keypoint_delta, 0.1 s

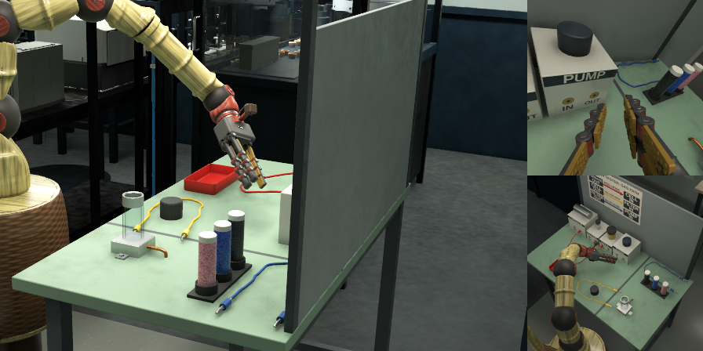R 4 589 1843, 37 55 -75, -72 -34 -61, 28. Camera 720, 1 30 95, 100 -4 0

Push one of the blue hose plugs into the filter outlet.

R509487451474501482466500493
